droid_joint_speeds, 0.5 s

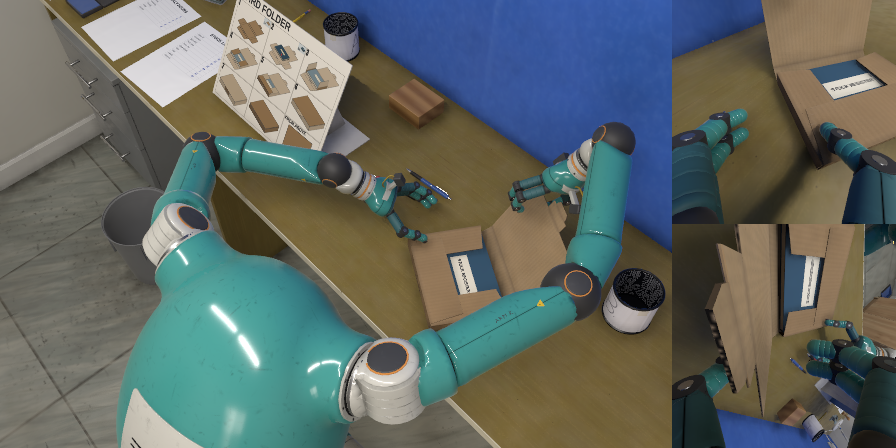R joints 111 56 -59 53 114 -104 -111, 611 -198 150, -26 44 -86, -69 54 48, 44, tips 0 -31 129, 12 30 131, -12 30 131. L joints 78 60 -53 118 -120 39 -79, 534 -5 45, 38 -74 -56, -90 -44 -4, 80, tips 0 49 145, 12 -48 147, -12 -48 147. Torso joints 334. Base. Camera -272 -508 1302, 43 42 -80, 62 -78 -7

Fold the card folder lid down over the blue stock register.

[-0.01, 0.03, 0.02, 0.17, 0.03, 0.01, 0.15, 0.65, 0.000, 0.000, 0.000, 0.000, 0.000, 0.000, 0.000, 0.000, 0.000, 0.00, 0.00, 0.00, 0.00, 0.00, 0.00, 0.00, 0.38, 0.000, 0.000, 0.000, 0.000, 0.000, 0.000, 0.000, 0.000, 0.000, 0.000, 0.000, 0.000, 0.000]
